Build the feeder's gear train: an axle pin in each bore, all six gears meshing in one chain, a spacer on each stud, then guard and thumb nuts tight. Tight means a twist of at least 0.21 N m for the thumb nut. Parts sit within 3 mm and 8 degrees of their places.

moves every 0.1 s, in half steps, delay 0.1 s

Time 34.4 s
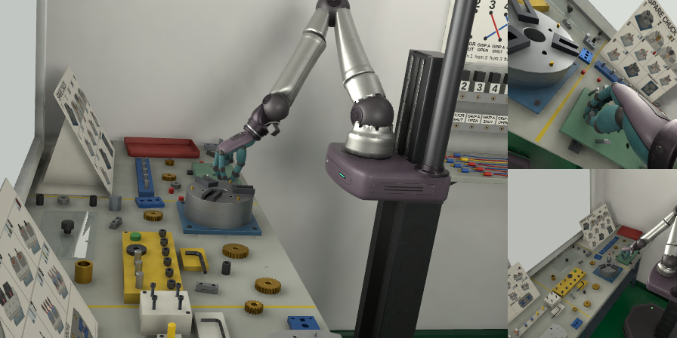C517 R496642690500600500403500477002t515539624i523555625m506556625r490543556l478542551e558523745

R503506500
R503508500t503525489i497486494m499486493
R502508501m501485492
R502508501
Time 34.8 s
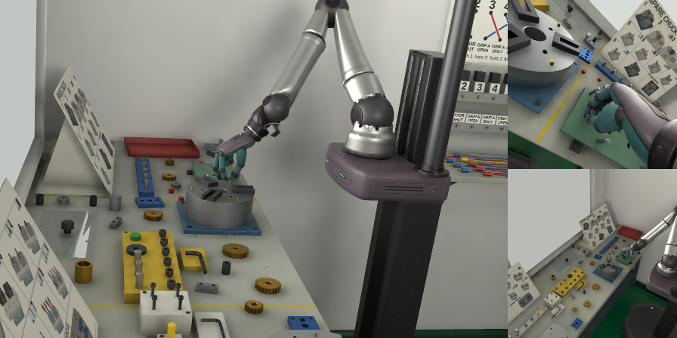C517 R496643690500600500403500477000t515541623i523551624m504556625r490543556l478542551e557524746

R500510500t503523489i498494497m501487493
R501512496
hold
hold
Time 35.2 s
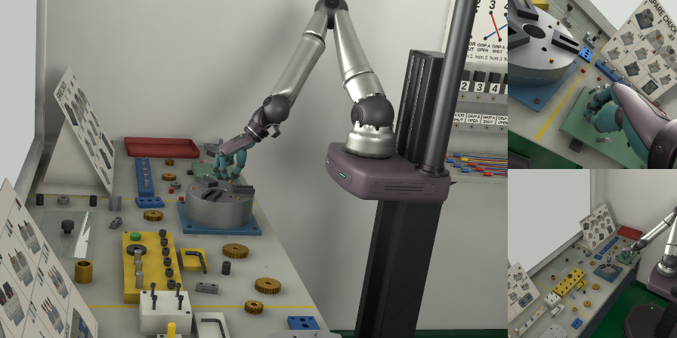C517 R496643691500600500403500477000t515542623i523547623m505558625r490543556l478542551e557526747

hold
R497502497t503522490i498495498m500486494
R497498497t503520491i499496498m500487494
R497496497t502513495i500501500m500491496r500499502l500499501
